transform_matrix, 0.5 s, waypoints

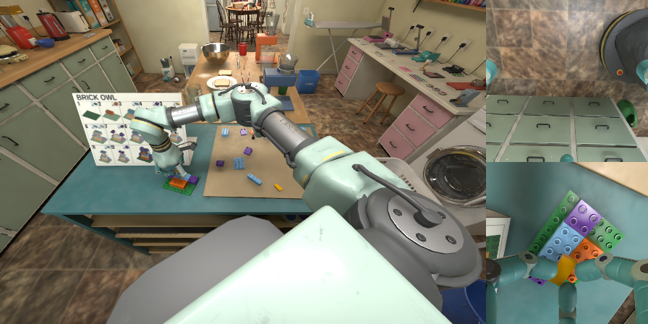R 539 -22 927, 2 -3 -100, -75 66 -4, 18, tips 0 -19 133, 14 9 132, -13 8 133. L 359 429 1095, 0 0 -100, 0 -100 0, 142, tips 0 82 147, 71 -41 147, -71 -41 147. Base. Head -32 50. Camera 91 -38 1438, 54 -34 -77, -53 -85 0
right matrix: -0.663 -0.748 0.023 0.539 -0.748 0.663 -0.032 -0.022 0.008 -0.039 -0.999 0.927; gripper: 0.018; thumb: 0.000 -0.019 0.133; index: 0.014 0.009 0.132; middle: -0.013 0.008 0.133
left matrix: 1.000 0.000 -0.002 0.359 0.000 -1.000 -0.001 0.429 -0.002 0.001 -1.000 1.095; gripper: 0.142; thumb: 0.000 0.082 0.147; index: 0.071 -0.041 0.147; middle: -0.071 -0.041 0.147
base: 0.000 0.000 0.000
head: -0.557 0.873

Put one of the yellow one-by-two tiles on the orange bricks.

right matrix: -0.756 -0.654 0.027 0.531 -0.654 0.755 -0.041 0.017 0.006 -0.049 -0.999 0.897; gripper: 0.017; thumb: 0.000 -0.018 0.133; middle: -0.013 0.007 0.132
left matrix: 1.000 0.000 -0.003 0.359 0.000 -1.000 -0.002 0.429 -0.003 0.002 -1.000 1.095
head: -0.556 0.873
